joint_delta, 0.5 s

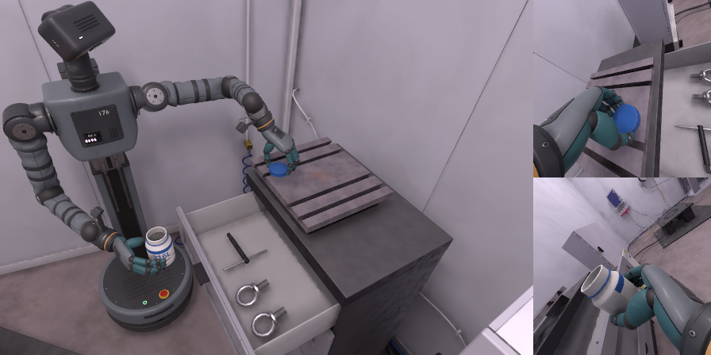R joints -3 6 -21 101 54 -20 36, 457 50 208, 27 95 -15, 96 -27 -1, 63, tips 11 9 124, 21 86 125, 3 87 125, -12 88 122, -28 79 109. L joints 29 87 -15 104 63 -80 49, 428 461 351, 0 0 -100, -82 -58 0, 52, tips 15 -15 124, 22 -83 125, 4 -81 125, -12 -75 122, -28 -87 110. Torso joints 731. Camera 1119 -20 1017, -64 41 -65, 50 86 4

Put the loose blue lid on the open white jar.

R494494504512467481552485t508546487i500474496m501484497r500494500l500501500 L585364457715405280679485t505460488i498525495m500514497r500500500l500501500
